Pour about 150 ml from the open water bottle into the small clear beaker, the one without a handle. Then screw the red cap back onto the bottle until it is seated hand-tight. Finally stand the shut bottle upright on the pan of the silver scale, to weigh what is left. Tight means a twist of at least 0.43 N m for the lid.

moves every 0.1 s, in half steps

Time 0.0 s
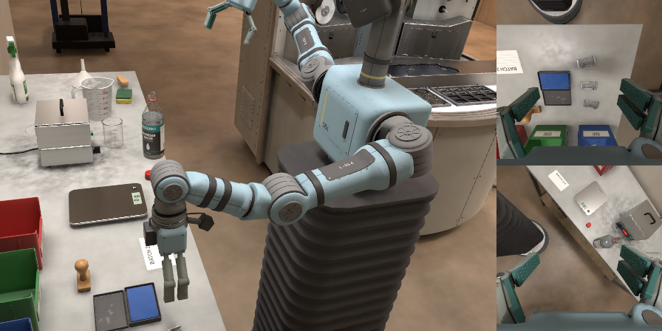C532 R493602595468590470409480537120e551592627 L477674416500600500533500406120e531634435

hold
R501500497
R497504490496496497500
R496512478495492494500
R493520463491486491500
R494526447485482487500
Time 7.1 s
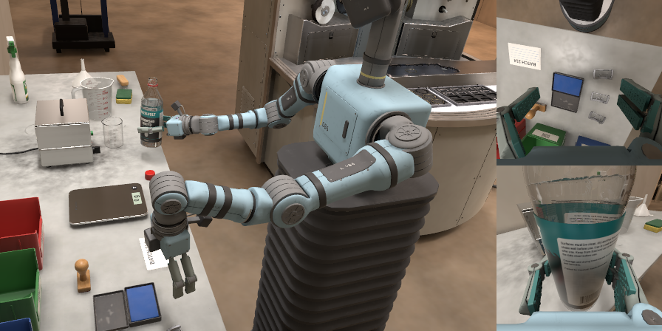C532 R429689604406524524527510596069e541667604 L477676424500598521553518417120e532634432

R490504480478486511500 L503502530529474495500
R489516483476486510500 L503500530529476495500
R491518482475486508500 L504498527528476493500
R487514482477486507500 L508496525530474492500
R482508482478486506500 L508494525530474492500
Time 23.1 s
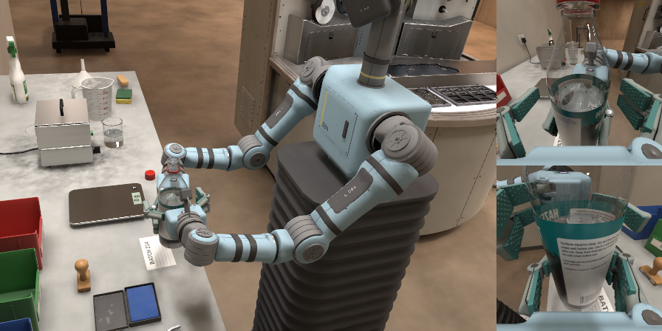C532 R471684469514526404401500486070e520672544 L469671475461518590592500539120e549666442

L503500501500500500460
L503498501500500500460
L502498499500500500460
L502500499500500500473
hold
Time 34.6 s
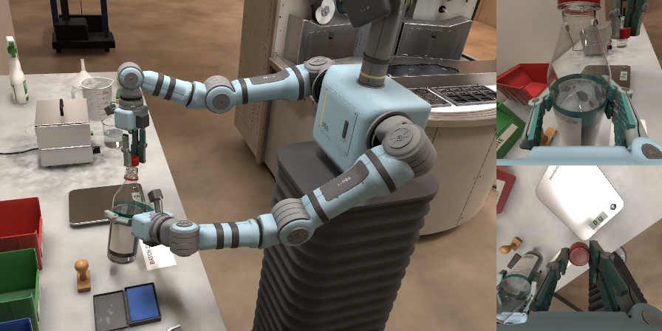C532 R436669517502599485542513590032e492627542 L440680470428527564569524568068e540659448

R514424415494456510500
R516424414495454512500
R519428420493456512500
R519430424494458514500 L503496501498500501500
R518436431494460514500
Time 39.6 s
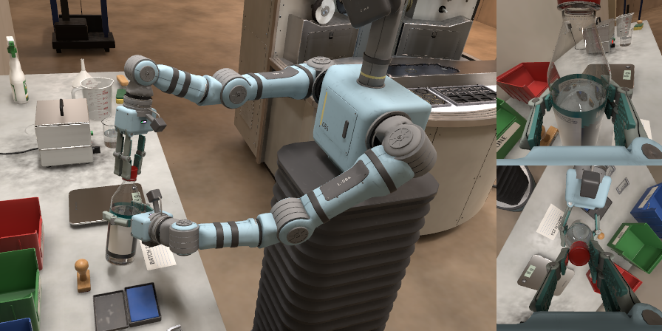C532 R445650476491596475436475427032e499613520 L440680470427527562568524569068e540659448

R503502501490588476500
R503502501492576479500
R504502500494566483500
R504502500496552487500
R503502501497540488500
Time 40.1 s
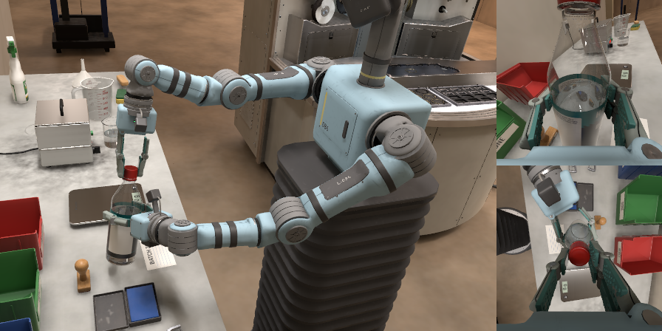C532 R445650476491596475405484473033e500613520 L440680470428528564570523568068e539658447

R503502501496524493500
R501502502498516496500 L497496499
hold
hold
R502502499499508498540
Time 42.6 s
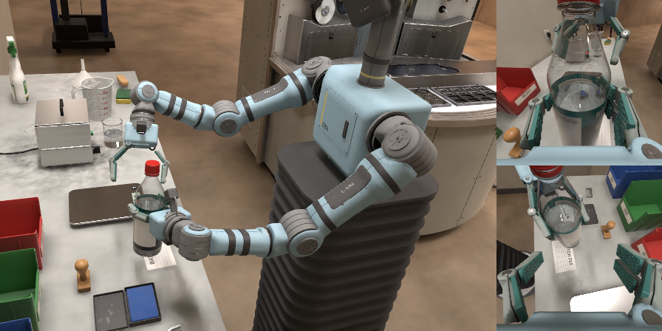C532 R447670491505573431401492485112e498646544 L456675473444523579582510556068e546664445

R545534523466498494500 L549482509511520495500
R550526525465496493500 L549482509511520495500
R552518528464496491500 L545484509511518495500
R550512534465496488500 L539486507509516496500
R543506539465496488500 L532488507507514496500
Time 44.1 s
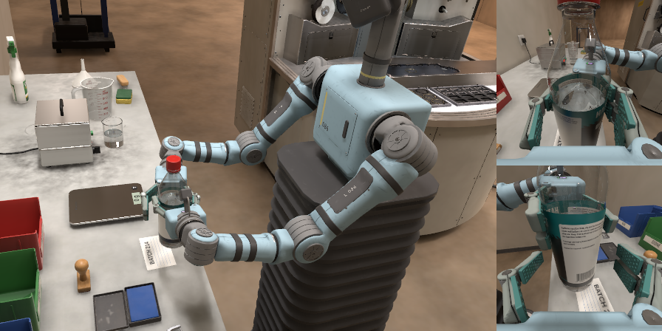C532 R469683476514525404401501486112e518672549 L469670475461518590592500540068e548666442

R513504458
R513504467501500502500
R510502475
R507502488
hold
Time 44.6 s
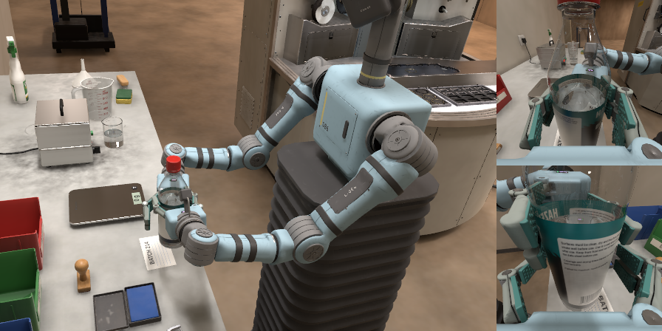C532 R471685469514526404401500486112e520672544 L469670475461518590592500540068e548666442

hold
hold
R502498499
R502498499500500500460 L502498499500500500508
R502498499500500500460
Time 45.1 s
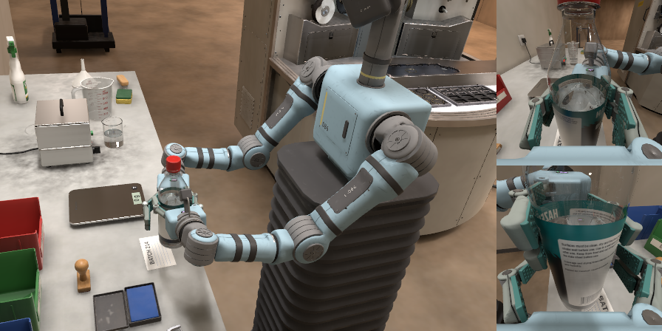C532 R471684469513526404401500486108e520672544 L469671475461518590592500540068e548666442

R501498502500500500460
R501498502500500500464 L501496502
hold
hold
hold
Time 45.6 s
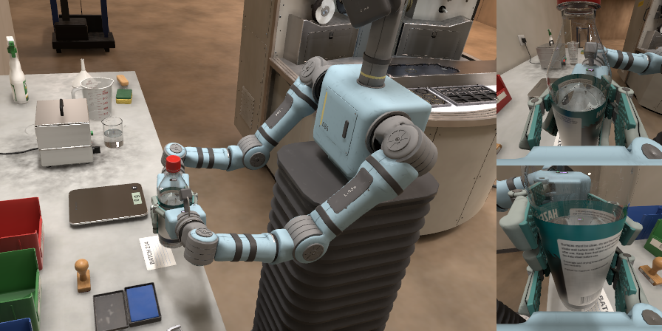C532 R471684469513526404401500486071e520672544 L469670475461518590592500540069e548666442

R502500499
hold
hold
L503498501500500500540
L503498501500500500540
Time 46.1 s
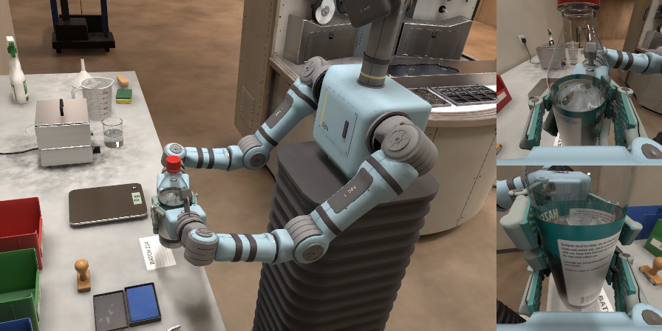C532 R471685469514526404401500486070e520672544 L469670475461517590592500539072e548666442

L503498501500500500540
L502500499500500500534
hold
hold
R497496512 L506496490
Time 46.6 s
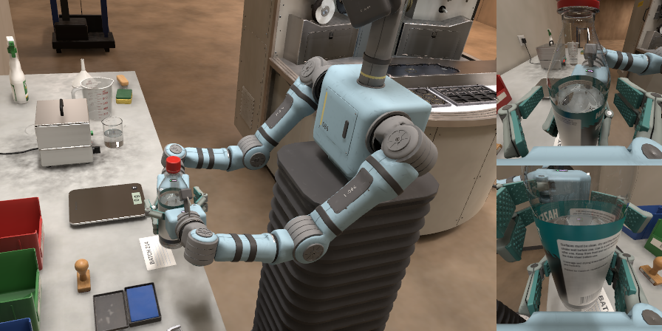C532 R471685469514526404401500486070e520672544 L469670475461517591592500539112e548666442

R486498531 L515492471
R469498551500504500500 L523490451
R453496563502510499500 L529488437
R442494555503520501500 L532486433
R434490534503532501500 L530486434
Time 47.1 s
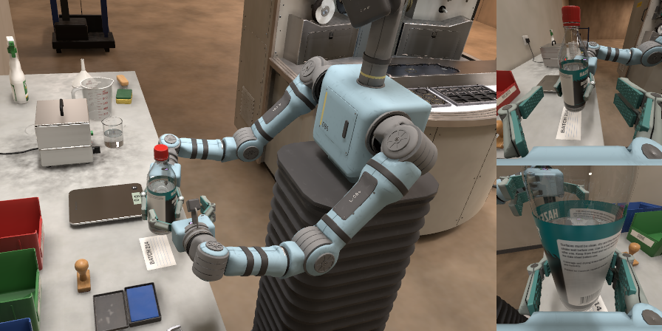C532 R460684482504527404400500496070e516670552 L475667461461518590592500540112e552666433

R426488521503538501500 L529488441
R423488524502540499500 L526490447
R421488534502538499500 L521492456
R419488544504538498500 L516492465
R421490548504536500500 L512494479
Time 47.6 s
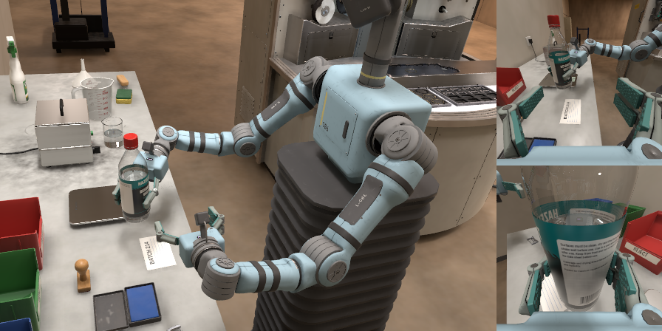C532 R440682490474529408404502528070e514669556 L481665449461518590592500540112e556664424

R424492550503534501500 L506496490
R432492551501532502500
R436492551500532500500
R440492550500530500500
R445490547501528502500
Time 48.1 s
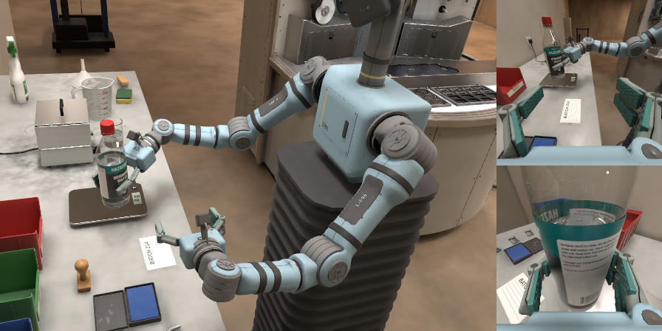C532 R423681502451529418414502551070e510666560 L481665448461518590592500539112e556664423

R450492547499528503500
R452496548500526504500
R458504545497522504500
R459512540497518504500
R464522535499516503500
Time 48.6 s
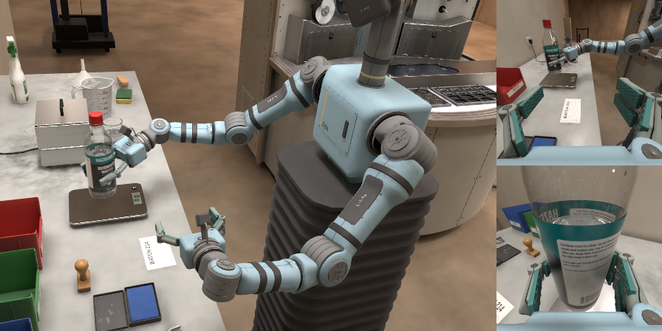C532 R411682513436526428425501566070e508663562 L481665448461518590592500539112e556664423

R472530529501514502500
R480532523500512500500
R488534517500508500500
R493534512503506501500
R498534510503506501500
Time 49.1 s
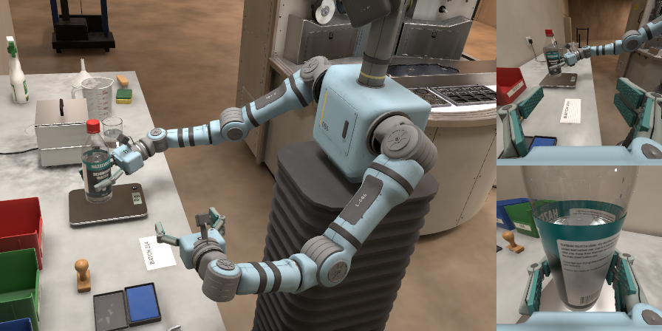C532 R407691518430525433431500572070e504659561 L481665448461518590592500539112e556664423

R499528507502506499500
R501524506
R502520504502504499500
R504516503
R503512501502502499500
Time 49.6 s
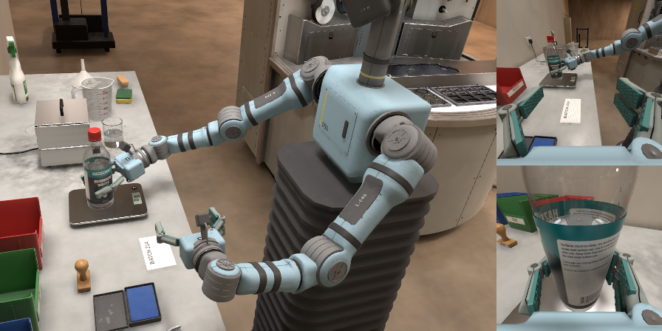C532 R407697520428525435433500575070e503657559 L481665448461518590592500539112e556664423

R503502501
hold
hold
hold
hold
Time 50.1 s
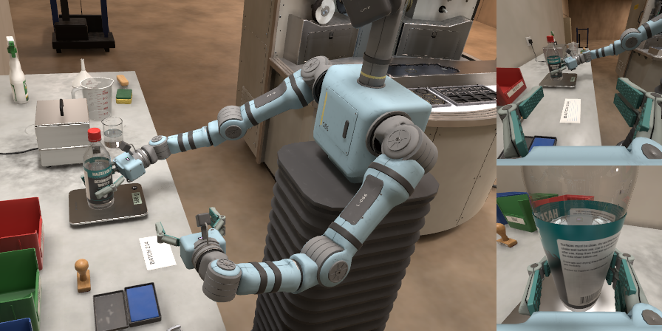C532 R407697519428526436433500575070e503657559 L481665448461518590592500539112e556664423

hold
L500502500
hold
hold
hold
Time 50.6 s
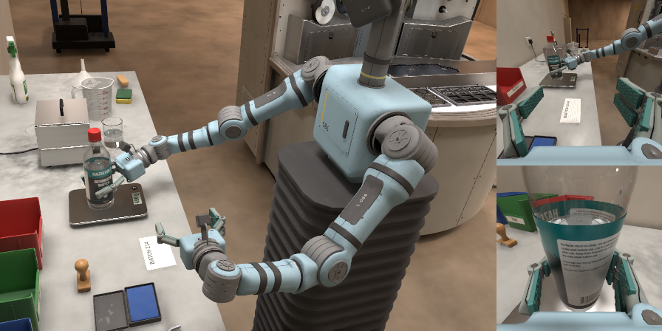C532 R407697519428526436433500575070e503657559 L481665448461517590592500539112e556664423

R500502500500500500540
R500502500500500500540
R500500500501500502540
hold
R500500500500500500500
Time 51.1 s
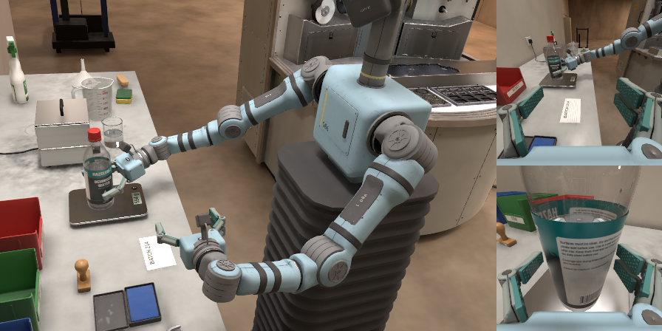C532 R407698520428526436433500575111e502656558 L481665448461518590592500539112e556664423

hold
R507494505
R518484518
R533476531
R547466542
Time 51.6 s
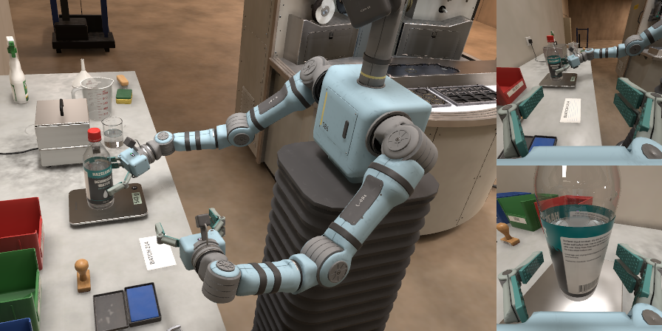C532 R411695524428527436434500575111e509664564 L481665448461517591592500539112e556664423

R553462545
R552462543
R548464539
R544466534
R539470530
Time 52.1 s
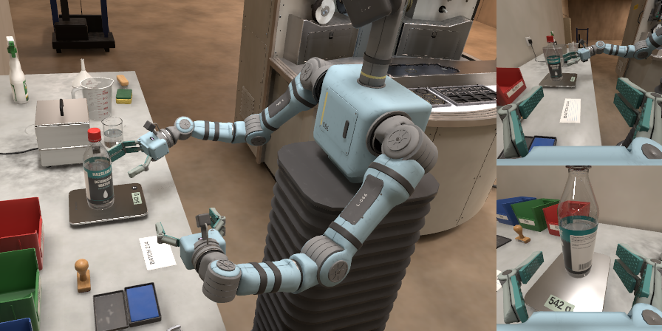C532 R423686535428527437434500575111e523672580 L481665448461517591592500539112e556664423

R533474526
R527478523
R523482520
R518488514
hold
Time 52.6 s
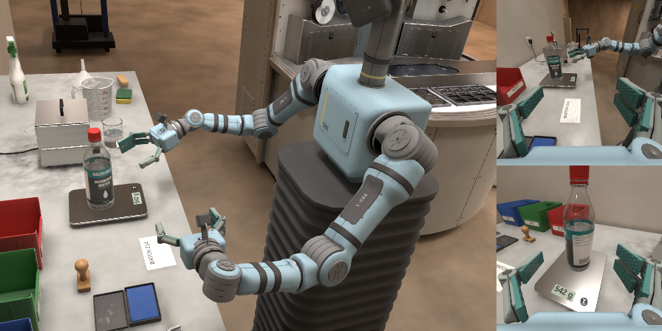C532 R429681540428526436434500575111e529671590 L481665448461517591592500539112e556664423

hold
hold
hold
hold
hold
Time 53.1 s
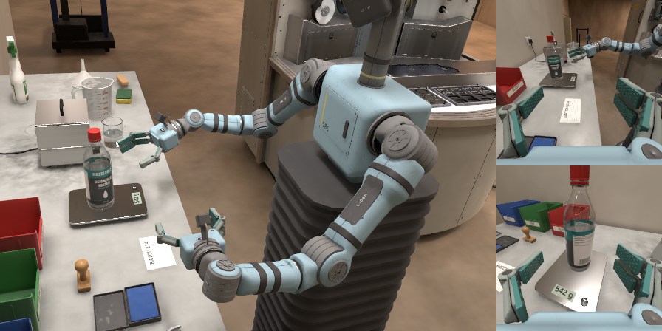C532 R429681540428526436433500575111e529671590 L481665448461518590592500539112e556664423

R498500501
hold
hold
hold
hold
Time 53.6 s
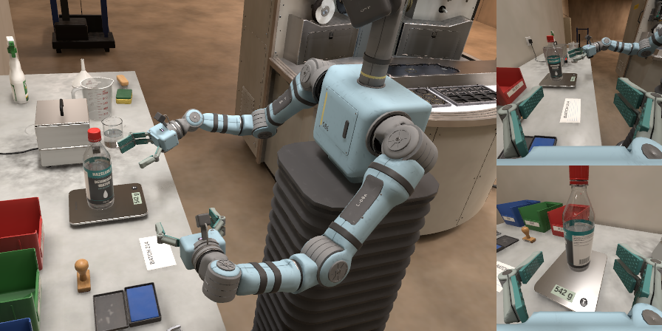C532 R429681540428526436433500575111e529671590 L481665448461518590592500539112e556664423

hold
hold
hold
hold
hold
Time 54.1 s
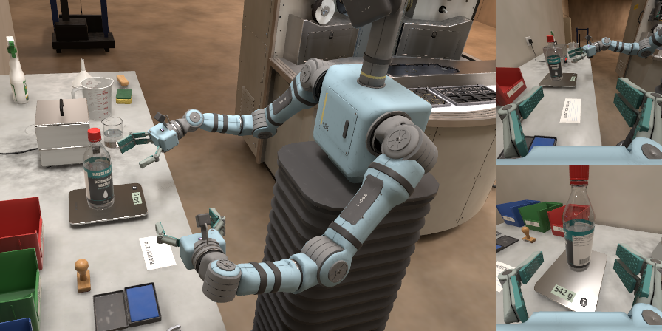C532 R429681540428526436433500575111e529671590 L481665448461518590592500539112e556664423

hold
hold
hold
hold
hold
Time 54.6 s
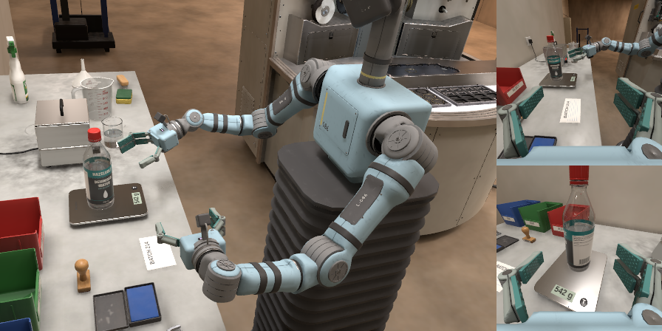C532 R429681540428526436433500575111e529671590 L481665448461518590592500539112e556664423

done
